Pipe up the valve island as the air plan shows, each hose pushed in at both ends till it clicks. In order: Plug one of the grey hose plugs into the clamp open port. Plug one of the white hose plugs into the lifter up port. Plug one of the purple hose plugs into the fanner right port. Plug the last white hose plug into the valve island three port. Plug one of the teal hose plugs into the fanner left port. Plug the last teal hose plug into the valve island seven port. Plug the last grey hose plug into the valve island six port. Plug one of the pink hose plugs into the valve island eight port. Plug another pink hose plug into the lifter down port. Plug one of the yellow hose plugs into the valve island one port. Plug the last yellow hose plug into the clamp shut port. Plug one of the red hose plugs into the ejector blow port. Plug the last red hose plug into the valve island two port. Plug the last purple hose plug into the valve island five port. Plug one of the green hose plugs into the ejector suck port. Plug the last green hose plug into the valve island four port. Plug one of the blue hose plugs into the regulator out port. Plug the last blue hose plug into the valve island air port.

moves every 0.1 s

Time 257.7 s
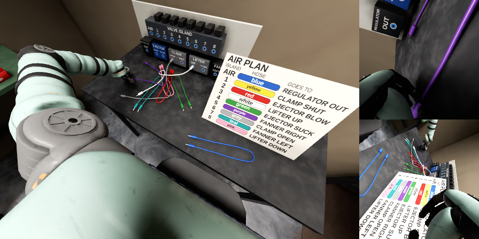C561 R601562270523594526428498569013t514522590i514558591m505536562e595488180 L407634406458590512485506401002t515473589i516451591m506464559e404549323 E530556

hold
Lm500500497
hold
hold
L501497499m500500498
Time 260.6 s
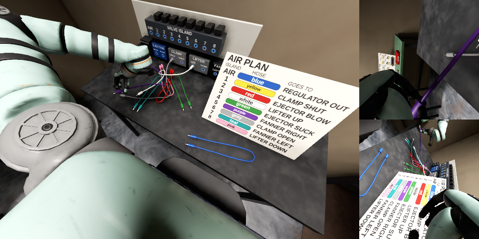C561 R601562270523594526428498569013t514522590i514558591m505536562e595489180 L431600342467579448585501448002t514472590i515452591m506462553e406529322 E530556

L531496477499483500500e521497515
L532498477500482500500e520500514
L532498479500482500500e519502513
L533497483500482499500e518503512
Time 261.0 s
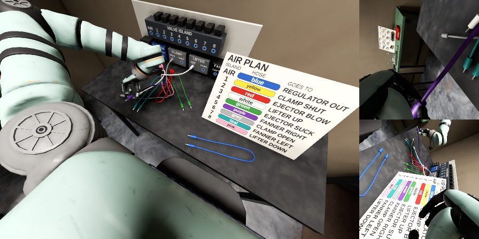C561 R601562270523594526428498569013t514522590i514558591m505536562e594488180 L446599332482579441596501472002t514472590i515452591m506462553e414528328 E530556

L534498486500482499500
L535499489500482500500
L536499492501482500500
L537500495501482499500
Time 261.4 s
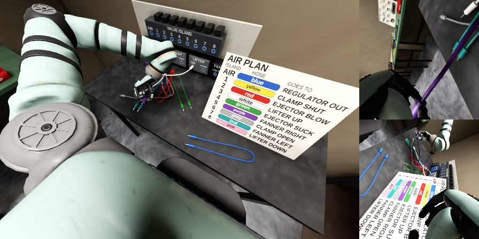C561 R601562270523594526428498569013t514522590i514558591m505536562e595488180 L460599329496580440600502495002t514472590i515452591m506462553e421533333 E530556

L537500497501482499500
L534501499501484499500
L530501500500486499500
L524501500500489499500
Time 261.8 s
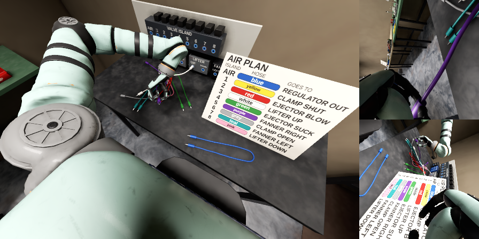C561 R601562270523594526428498569013t514522590i514558591m505536562e594488180 L476600328512580441598501521002t514472590i515452591m506462553e428540336 E530556

L517501500501492499500
L509499500
L502499500t503488495i502511494m500500499
Lt502493498i501507497
